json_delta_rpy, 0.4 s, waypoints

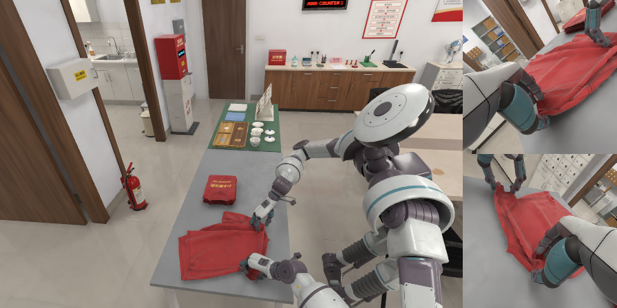R 521 -63 39, 3 2 -100, 82 58 3, 37, tips 21 29 153, 30 87 154, 6 87 154. L 552 205 39, 23 -10 -97, -88 40 -25, 37, tips 21 -29 153, 30 -87 154, 6 -87 155. Base. Camera 544 809 1075, 13 -82 -55, -99 -14 -2

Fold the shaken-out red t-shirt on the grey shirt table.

{"right": {"position": {"x": 0.0, "y": 0.1, "z": 12.4}, "rotation": {"roll": 0.5, "pitch": -0.5, "yaw": 0.0}, "grip": 0.38, "thumb": {"thumb_x": -0.1, "thumb_y": -3.6, "thumb_z": -0.1}, "index": {"index_x": 0.0, "index_y": 2.7, "index_z": 0.0}, "middle": {"middle_x": 0.0, "middle_y": 3.5, "middle_z": 0.0}}, "left": {"position": {"x": 0.0, "y": -0.7, "z": 13.4}, "rotation": {"roll": 0.1, "pitch": -0.5, "yaw": -0.1}, "grip": 0.38, "thumb": {"thumb_x": 0.0, "thumb_y": 3.6, "thumb_z": -0.1}, "index": {"index_x": 0.0, "index_y": -3.6, "index_z": 0.0}, "middle": {"middle_x": 0.0, "middle_y": -3.7, "middle_z": 0.0}}, "base": {"forward": 0.2, "left": 0.3, "turn_left": 0.0}}
